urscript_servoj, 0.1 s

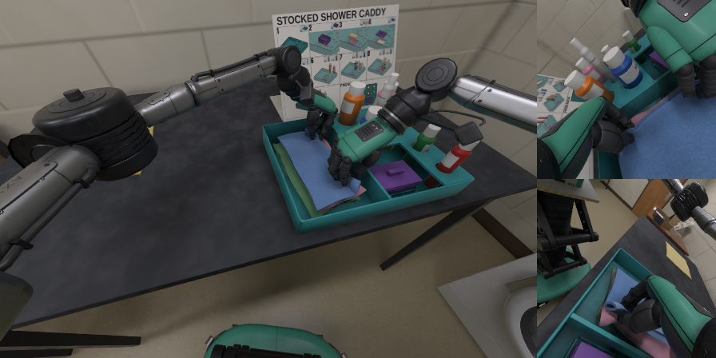R joints 94 52 -83 97 119 -77 -69, 479 -134 48, 0 0 -100, -34 94 0, 5, tips 15 34 125, 21 54 126, 4 55 125, -13 52 122, -28 53 110. L joints 97 10 -84 56 100 -58 -29, 636 -77 47, 0 0 -100, -34 94 -1, 5, tips 13 -36 125, 22 -55 127, 4 -57 126, -13 -51 122, -28 -53 110. Torso joints 171. Base. Head 6 37. Camera 179 9 389, 64 8 -76, 10 -100 -2
servoj([1.6485, 0.9118, -1.4413, 1.6892, 2.0850, -1.3428, -1.2067]) # right
rq_move(241) # right
set_thumb([0.015, 0.034, 0.125]) # right
set_index([0.021, 0.054, 0.126]) # right
set_middle([0.004, 0.055, 0.125]) # right
set_ring([-0.013, 0.052, 0.122]) # right
set_little([-0.028, 0.053, 0.110]) # right
servoj([1.7009, 0.1712, -1.4684, 0.9749, 1.7480, -1.0063, -0.5090]) # left
rq_move(241) # left
set_thumb([0.013, -0.036, 0.125]) # left
set_index([0.022, -0.055, 0.127]) # left
set_middle([0.004, -0.057, 0.126]) # left
set_ring([-0.013, -0.051, 0.122]) # left
set_little([-0.028, -0.053, 0.110]) # left
set_torso([0.171])
set_base([0.000, 0.000, 0.0000])
set_head([0.0999, 0.6509])

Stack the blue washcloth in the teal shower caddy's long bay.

servoj([1.6486, 0.9124, -1.4416, 1.6898, 2.0848, -1.3425, -1.2055]) # right
rq_move(190) # right
set_thumb([0.015, 0.025, 0.124]) # right
set_index([0.021, 0.068, 0.125]) # right
set_middle([0.004, 0.067, 0.125]) # right
set_ring([-0.013, 0.068, 0.122]) # right
set_little([-0.028, 0.067, 0.109]) # right
servoj([1.7006, 0.1711, -1.4682, 0.9746, 1.7480, -1.0062, -0.5101]) # left
rq_move(194) # left
set_thumb([0.015, -0.027, 0.124]) # left
set_index([0.021, -0.067, 0.126]) # left
set_middle([0.004, -0.067, 0.125]) # left
set_ring([-0.012, -0.065, 0.122]) # left
set_little([-0.028, -0.067, 0.110]) # left
set_base([0.000, 0.000, 0.0002])
set_head([0.0984, 0.6505])
